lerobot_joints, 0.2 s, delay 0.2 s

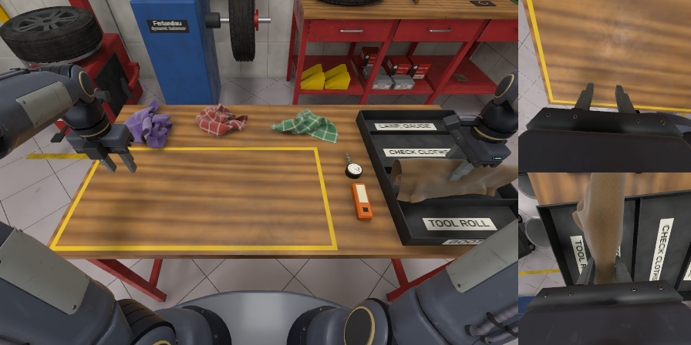R joints 22 18 -8 78 -15 74 -117, 429 -483 139, -1 0 -100, 100 0 -1, 34. L joints -24 14 -40 94 -11 70 -11, 425 340 152, 0 0 -100, 0 -100 0, 40. Torso joints 430. Base. Head 0 52. Camera 48 -1 616, 61 0 -79, 0 -100 0
{"right_j1.pos": 21.9, "right_j2.pos": 18.4, "right_j3.pos": -8.2, "right_j4.pos": 78.0, "right_j5.pos": -15.5, "right_j6.pos": 74.4, "right_j7.pos": -116.8, "right_grip.pos": 31, "left_j1.pos": -23.9, "left_j2.pos": 13.9, "left_j3.pos": -39.8, "left_j4.pos": 93.9, "left_j5.pos": -11.0, "left_j6.pos": 70.3, "left_j7.pos": -11.3, "left_grip.pos": 37, "t1.pos": 429.7, "forward.pos": 0.0, "left.pos": 0.0, "turn_left.pos": 0.0, "pan.pos": 0.1, "tilt.pos": 52.1}

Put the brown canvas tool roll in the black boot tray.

{"right_j1.pos": 27.9, "right_j2.pos": 23.3, "right_j3.pos": -9.1, "right_j4.pos": 71.4, "right_j5.pos": -13.3, "right_j6.pos": 74.0, "right_j7.pos": -123.8, "right_grip.pos": 26, "left_j1.pos": -23.9, "left_j2.pos": 13.9, "left_j3.pos": -39.8, "left_j4.pos": 93.9, "left_j5.pos": -11.1, "left_j6.pos": 70.3, "left_j7.pos": -11.3, "left_grip.pos": 37, "t1.pos": 429.9, "forward.pos": 0.0, "left.pos": 0.0, "turn_left.pos": 0.0, "pan.pos": 0.1, "tilt.pos": 52.1}
